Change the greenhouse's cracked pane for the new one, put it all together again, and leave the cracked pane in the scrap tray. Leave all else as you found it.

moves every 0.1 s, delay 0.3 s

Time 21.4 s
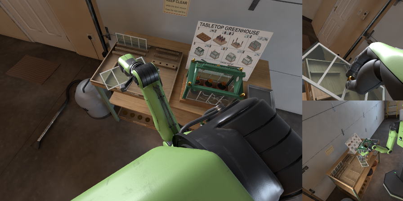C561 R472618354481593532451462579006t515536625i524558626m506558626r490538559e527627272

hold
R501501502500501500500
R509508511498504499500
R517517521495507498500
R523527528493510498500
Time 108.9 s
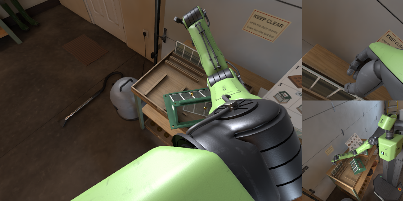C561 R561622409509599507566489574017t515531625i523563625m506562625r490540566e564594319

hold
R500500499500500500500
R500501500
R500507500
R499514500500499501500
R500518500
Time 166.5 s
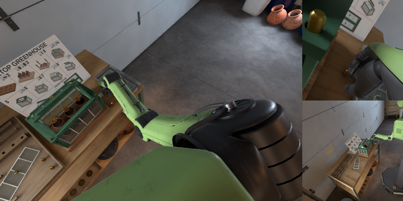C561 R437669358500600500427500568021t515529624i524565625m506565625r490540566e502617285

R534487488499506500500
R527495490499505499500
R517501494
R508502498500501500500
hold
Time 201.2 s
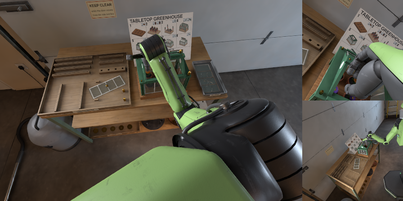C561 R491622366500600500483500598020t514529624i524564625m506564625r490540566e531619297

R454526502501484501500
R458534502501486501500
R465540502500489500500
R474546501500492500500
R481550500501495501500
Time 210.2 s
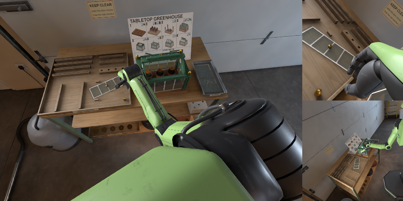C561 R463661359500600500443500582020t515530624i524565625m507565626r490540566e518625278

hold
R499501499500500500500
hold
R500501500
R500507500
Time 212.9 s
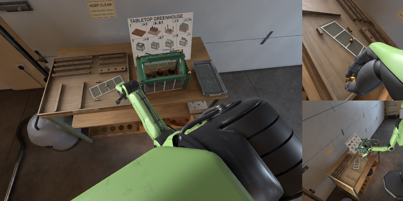C561 R461666352500600501438499578008t515534624i523557626m506557626r490540562e518626273

R532458508500512500500
R537462510500515500500r500501498
R539466510499517499500t499510497r500501498
R536473509499516499500
R529484508500513499500
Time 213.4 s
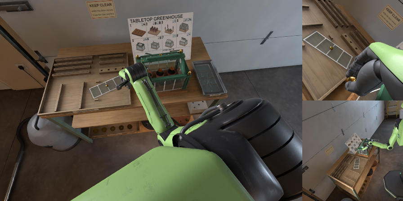C561 R473641354499600501451499587008t515534624i523556625m506557626r490541558e525625281

R520493505500509500500
hold
hold
R500500501500500499500
hold
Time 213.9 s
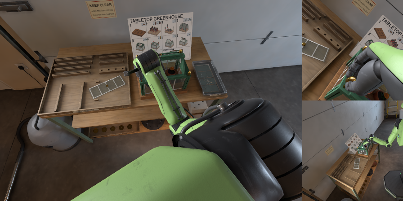C561 R488631358499600500472500596008t515534624i523556625m506557626r490542556e533624287

R501502501
R501507501
R501510500
R500510500
R500508500
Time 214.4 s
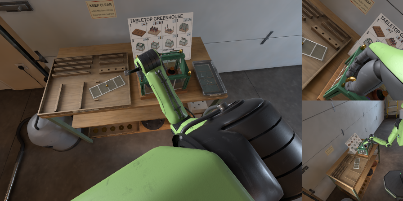C561 R488632358500600500472500596008t515534624i523556625m506557626r490542556e534624287

R499507500500499500500
R499506500
hold
hold
hold
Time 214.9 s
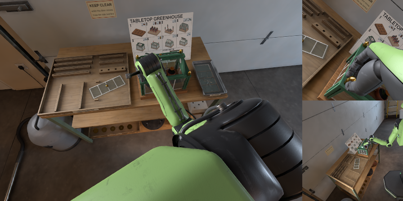C561 R488637359500600500471500596008t515534624i523556625m507557626r490542556e535624285

R501505500t498510497i500497499r500501500
R501509500
R500507500
R500504499
hold
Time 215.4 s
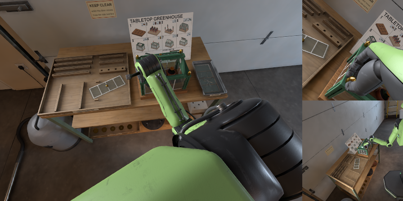C561 R488638359500600500471500596007t515534624i524556625m507557626r490543556e536625284

hold
R500501500t500507498i499498500m500495498
R500499500t500502499i500499500m500498499
Rt500499500i500501500m500501500
R500498500t500498500i500502500m500502500
R500491500t500497500i500504500m500504500
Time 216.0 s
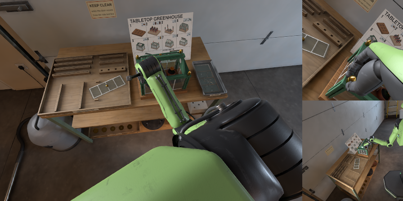C561 R488639359500600500471500596007t514534624i524556625m507557625r490543556e536625284

R500483500500501500500t500496500i500504500m500504500
R500480500t500496500i500506500m500506500r500498504
R500483500500501500500t501498500r500499505
R500490500r500499505
Rr500499505
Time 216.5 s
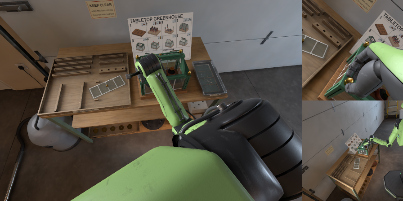C561 R488634359500600500472500596016t514530624i524560625m507561625r490543556e534624287

Rr500499505
Rr500499504
B500500502
B500500510
B500500524
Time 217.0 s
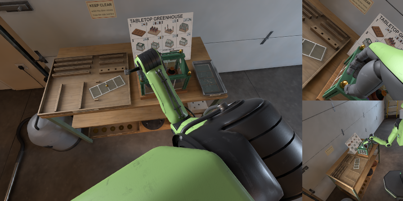C561 R488631359500600500472500596022t515528624i524564625m507565625r490541565e534623288

R499500500 B500500541
B500500555
R498500500 B500500565
B500500569
B500500568
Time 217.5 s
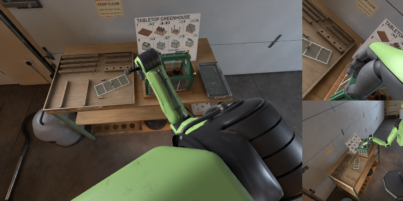C561 R488631358500600500472500596022t515528624i524564625m507565625r490540566e532623288

B500500562
B500500552
B500500538
R501500500 B500500521
hold
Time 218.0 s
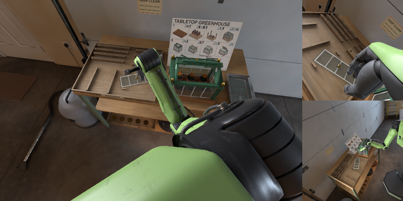C561 R488631359500600500472500596022t515528624i524564625m507565625r490540566e532623288

hold
hold
R500500500
hold
hold
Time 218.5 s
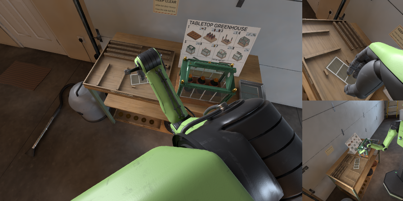C561 R488631359500600500472500596022t515528624i524564625m507565625r490540566e533623288

R501508511500502500500
R503517524500504500500
R504527532500505500500
R505533534500505500500
R505536535501504500500
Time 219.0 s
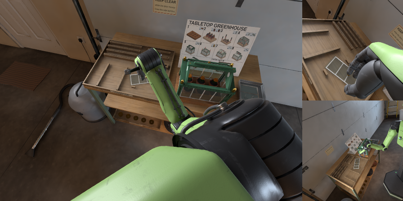C561 R489633362500600500474500597022t515528624i524564625m507565625r490540566e534623290

R505536535501504500500
R505537534501503500500
R505537533501502500500
R505537532501502500500
R505535529
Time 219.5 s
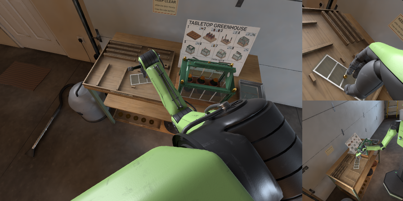C561 R491651380501600499482501598022t515528624i524564625m507565625r490540566e534619297

R505529522
R504522514
R502512507
hold
hold
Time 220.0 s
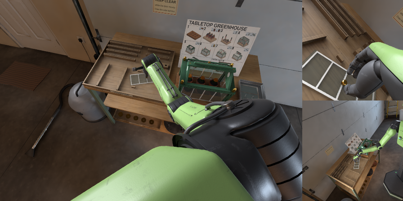C561 R492668393501600500484501599022t515528624i524564625m507565625r490540566e530615304

hold
R500507500
R500514500
R500517500499500501500
R500515500
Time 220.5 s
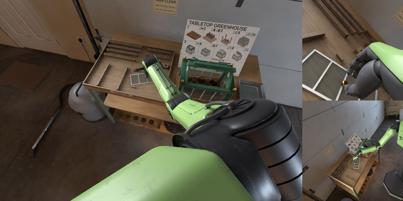C561 R493672395501600500484500599022t515528624i524564625m507565625r490540566e529614305

R500509500
hold
R500500499
hold
hold
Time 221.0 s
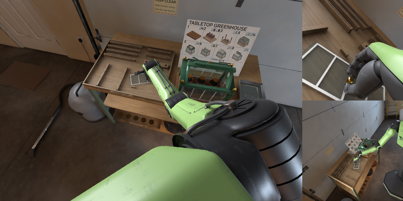C561 R493678395500600500484500599021t515528624i524564625m507565625r490540566e527613306

Rt500504500i500496500m500496500
Rt500505500i500495500m500495500
Rt500505500i500495500m500495500
Rt500505500i500494500m500495500
Rt500504500i500495500m500495500
Rt500501500i500494500m500494500
Rt500499500i499499500m500494500
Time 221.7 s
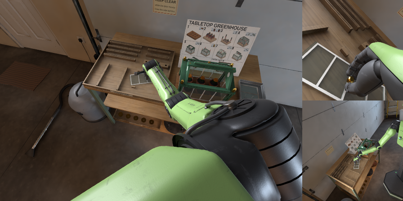C561 R493678395500600500484500599012t515533624i524559626m507560625r490540566e528613306

Rt500505499i499497499m499498499
Rt501511497i499497498m499499498r500500497
Rr500500498
Rr500500498
Rt501508498i499496499m500497499r500499499
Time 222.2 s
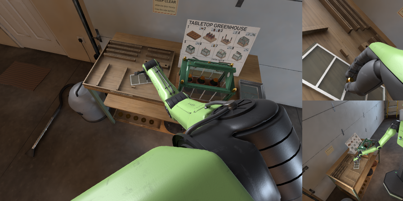C561 R493678395500600500484500599007t515533625i524555626m506555626r490540566e528613306

Rt501507498i499497499
Rr500499499
Rm500498499r500500499
Rr500500499
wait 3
R500485500500501500500
R499469499501501500500
R494461493504499501500
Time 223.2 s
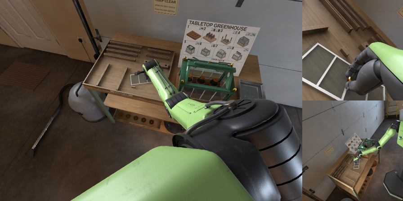C561 R493678395500600500484500599006t515535624i524556626m506556625r490539562e528613306

R489462484507496503500
R485460477510494504500
R483459474511492504500
R481458473511491504500
R480458472512490504500
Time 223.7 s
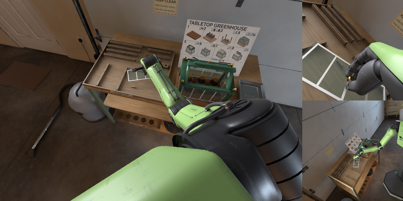C561 R489659390496599509480490597006t515535624i524557626m506557625r490539562e533619298

R480458472512490505500
R480459472512491505500
R480459472512491505500
R480459472512491505500
R480459472513491505500
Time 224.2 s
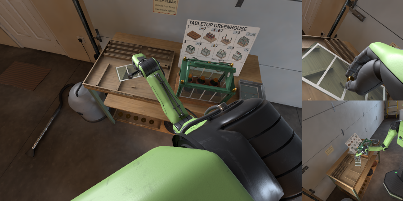C561 R479636376485594529466467588006t515535624i524557626m506557625r490539562e536625285

R480461472512492504500
R482470476510493504500
R486481481508495503500
R492491489505497502500
hold
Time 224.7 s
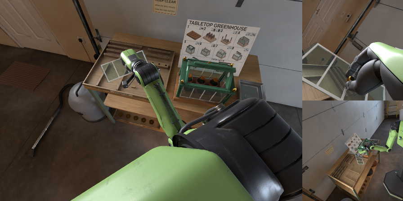C561 R469616362472584546457446573006t515535624i524557626m506557625r490539562e530627273

hold
R499500500
hold
hold
R499499499
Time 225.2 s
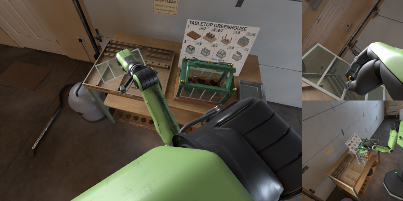C561 R467613360470582549457442569006t515535624i524557626m506557625r490539562e528628269

hold
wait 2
B500500498
B500500490
B500500477
R501500500 B500500464
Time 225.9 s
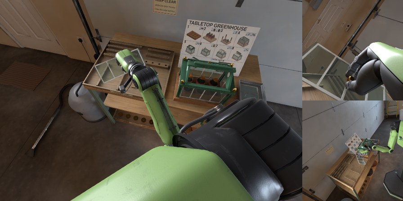C561 R467613359470582549457443569006t515535624i524557626m506557625r490539562e527628269

B500500453
B500500444
R501500500 B500500436
B500500430
B500500425
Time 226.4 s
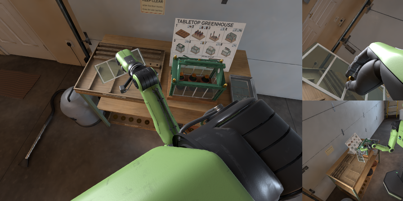C561 R467613359470582549457443569006t515535624i524557626m506557625r490539562e529628269

B500500422
B500500420
B500500421
R501499500 B500500425
B500500430
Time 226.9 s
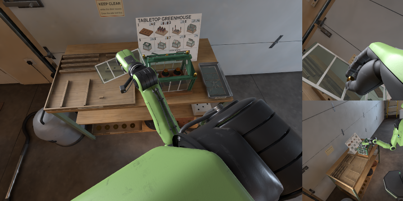C561 R467613359470582549457443569006t515535624i524557626m506557625r490539562e529628268

R500499500 B500500437
B500500445
B500500455
R499500500 B500500465
B500500477
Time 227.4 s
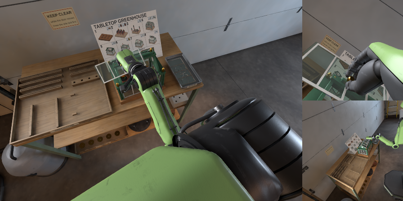C561 R467613359470582549457443569006t515535624i524557626m506557625r490539562e528628269

B500500490
R499499499
hold
hold
R500500500
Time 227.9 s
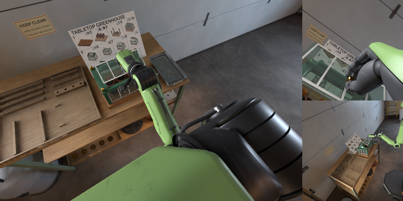C561 R467613359470582549457442569006t515535624i524557626m506557625r490539562e527628269

hold
R500500500
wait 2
R500502501503500502500
R501505501506500504500
R501508501509500505500
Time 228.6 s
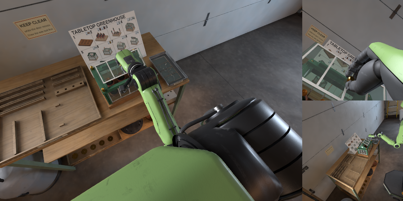C561 R467613359470582549457442569006t515535624i524557626m506557625r490539562e527628269

R501511502510500505500
R501515502509500505500
R501518501508500505500
R501520501505500503500
R501520500503500501500
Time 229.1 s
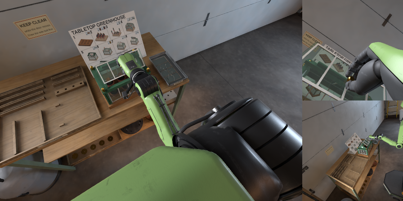C561 R467618361463571560462430560006t515535624i524557626m506557625r490539562e533629262

R500512500
hold
hold
hold
hold
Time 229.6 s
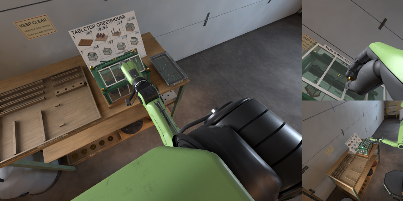C561 R467625361461567564464425556006t515535624i524557626m506557625r490539562e535629259

R501499500
hold
hold
R500500500
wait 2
R498508503500500502500
R497515506
R497516505499500501500
